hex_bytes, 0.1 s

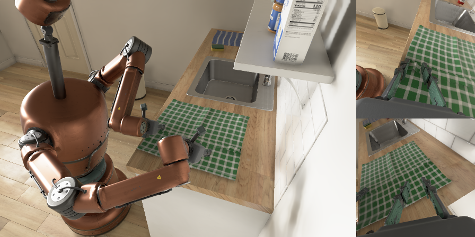R 92 687 577, 43 69 58, 81 0 -59, 39. L -108 771 800, 24 66 71, 94 1 -33, 39. Camera 1721, -1 67 74, 100 1 0

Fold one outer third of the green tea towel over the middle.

800800800800800800B827F38018128028057EDB7D
